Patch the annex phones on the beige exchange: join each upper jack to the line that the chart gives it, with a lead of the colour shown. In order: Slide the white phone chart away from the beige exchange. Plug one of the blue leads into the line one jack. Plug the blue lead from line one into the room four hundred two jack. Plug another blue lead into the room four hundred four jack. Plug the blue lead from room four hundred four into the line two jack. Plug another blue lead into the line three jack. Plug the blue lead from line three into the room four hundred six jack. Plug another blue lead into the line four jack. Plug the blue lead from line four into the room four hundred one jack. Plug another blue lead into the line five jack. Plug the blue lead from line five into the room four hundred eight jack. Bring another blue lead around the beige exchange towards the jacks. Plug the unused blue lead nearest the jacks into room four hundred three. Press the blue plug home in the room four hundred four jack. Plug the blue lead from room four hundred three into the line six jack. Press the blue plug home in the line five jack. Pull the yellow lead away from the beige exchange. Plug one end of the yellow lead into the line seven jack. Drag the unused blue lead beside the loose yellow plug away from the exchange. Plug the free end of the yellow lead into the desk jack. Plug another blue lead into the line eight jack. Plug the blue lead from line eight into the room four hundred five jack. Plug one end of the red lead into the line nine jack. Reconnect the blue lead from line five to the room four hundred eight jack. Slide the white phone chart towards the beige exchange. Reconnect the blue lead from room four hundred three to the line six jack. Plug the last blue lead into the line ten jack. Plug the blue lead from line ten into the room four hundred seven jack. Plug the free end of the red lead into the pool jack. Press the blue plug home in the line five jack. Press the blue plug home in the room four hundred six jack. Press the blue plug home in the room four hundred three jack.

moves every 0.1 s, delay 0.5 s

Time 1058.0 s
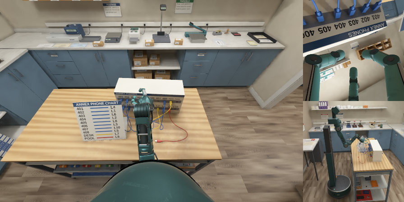C551 R482639373462531587432427497042t500471652i525514652m475514652e499648270 E500550

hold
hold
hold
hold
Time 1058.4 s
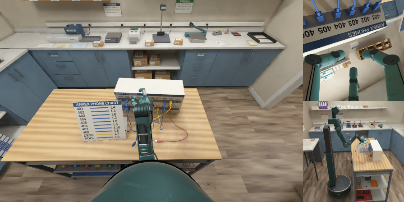C551 R482639373462531587432427497042t500471652i525514652m475514652e499648270 E500550

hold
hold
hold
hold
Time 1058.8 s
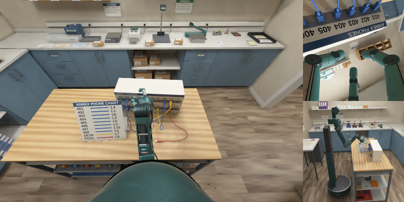C551 R482639373462531587432427497042t500471652i525514652m475514652e499648270 E500550

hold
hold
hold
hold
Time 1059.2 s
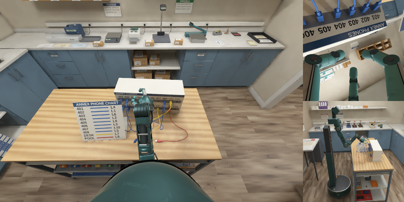C551 R482639373462531587432427497042t500471652i525514652m475514652e499648270 E500550

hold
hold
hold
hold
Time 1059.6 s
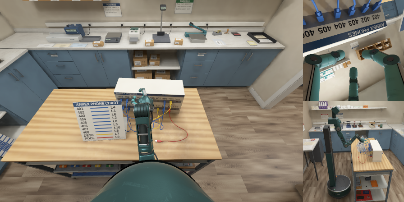C551 R482639373462531587432427497042t500471652i525514652m475514652e499648270 E500550

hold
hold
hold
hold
